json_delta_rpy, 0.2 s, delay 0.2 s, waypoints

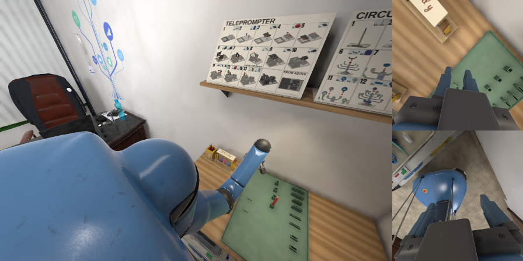R 227 -215 848, 0 0 -100, 0 -100 0, 94. L 621 375 965, 13 21 -97, 83 -55 0, 28. Base. Head 60 35. Camera 74 76 1610, 41 71 -57, 87 -50 0

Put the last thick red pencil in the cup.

{"right": {"position": {"x": -0.4, "y": 0.3, "z": -0.3}}, "left": {"position": {"x": 12.9, "y": -99.7, "z": -1.9}, "rotation": {"roll": -1.4, "pitch": 0.7, "yaw": -4.5}}}
